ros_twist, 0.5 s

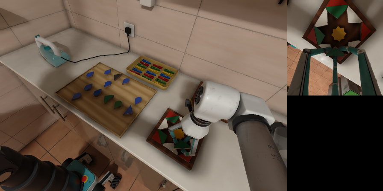R 412 -474 62, 0 0 -100, 14 -99 0, 29, tips 0 -20 199, 17 11 200, -19 11 199. Base. Camera 144 -430 598, 56 31 -76, 54 -84 5

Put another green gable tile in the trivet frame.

twist: {linear: {x: 0.004, y: -0.028, z: -0.014}, angular: {x: 0.00, y: -0.01, z: 0.12}}
gripper: {position: 0.014}
thumb: {thumb_x: 0.000, thumb_y: 0.000, thumb_z: 0.000}
index: {index_x: -0.001, index_y: -0.003, index_z: -0.002}
middle: {middle_x: -0.002, middle_y: 0.002, middle_z: 0.002}
cmd_vel: {linear: {x: 0.000, y: 0.000}, angular: {z: 0.000}}
